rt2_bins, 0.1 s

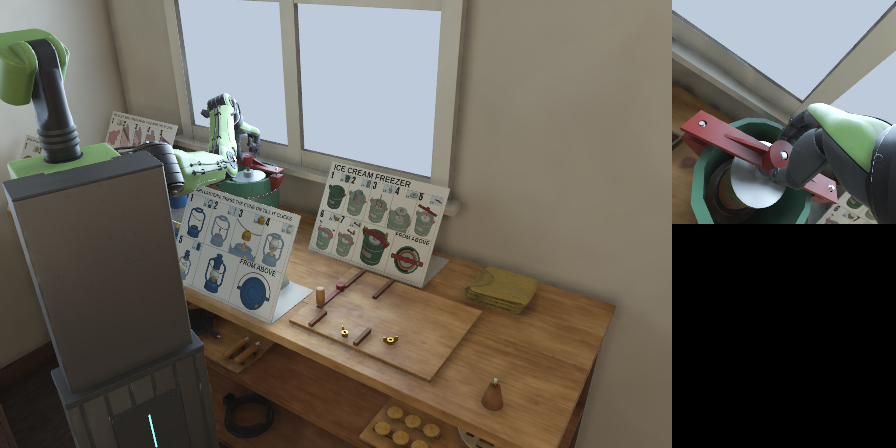R 570 -643 273, 2 0 -100, 29 -96 1, 38, tips 16 19 124, 24 72 125, 7 73 126, -10 43 56. Base. Camera -1040 175 918, 72 -53 -46, -60 -80 -2

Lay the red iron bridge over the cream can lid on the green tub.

0 128 128 126 128 128 128 193 128 128 128 128 128 128 128 128 128 128 128 128 128 128 128
